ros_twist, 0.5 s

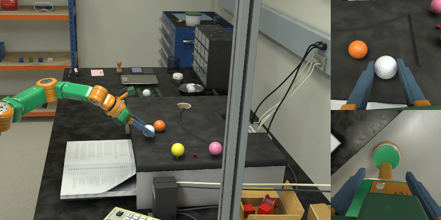R 227 28 179, 0 0 -100, 0 -100 0, 80. L 346 585 35, 48 61 -63, 79 -62 0, 41. Camera 1220 -533 702, -54 75 -38, 80 60 3

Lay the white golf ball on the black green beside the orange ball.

right_twist: {linear: {x: 0.000, y: 0.000, z: 0.000}, angular: {x: 0.00, y: 0.00, z: 0.00}}
right_gripper: {position: 0.080}
left_twist: {linear: {x: 0.000, y: 0.001, z: -0.006}, angular: {x: -0.01, y: 0.01, z: 0.00}}
left_gripper: {position: 0.038}
